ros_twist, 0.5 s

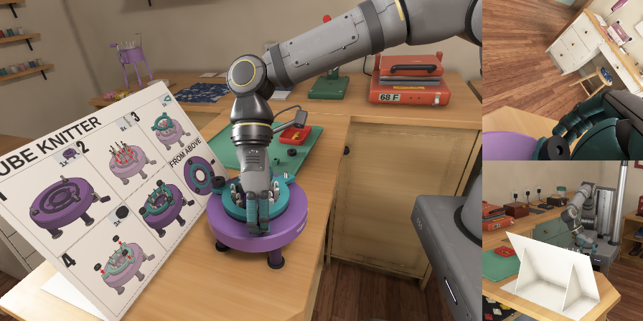R 485 128 119, 0 -1 -100, -6 100 -1, 32, tips 13 16 104, 18 61 106, 4 61 105. Base. Camera 419 448 425, 23 -82 -52, -97 -20 -11

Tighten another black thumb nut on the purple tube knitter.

twist: {linear: {x: 0.000, y: 0.000, z: 0.000}, angular: {x: 0.00, y: 0.00, z: 0.00}}
gripper: {position: 0.008}
thumb: {thumb_x: 0.001, thumb_y: 0.020, thumb_z: -0.005}
index: {index_x: -0.001, index_y: -0.017, index_z: -0.003}
middle: {middle_x: 0.000, middle_y: -0.008, middle_z: 0.000}
cmd_vel: {linear: {x: 0.000, y: 0.000}, angular: {z: 0.000}}
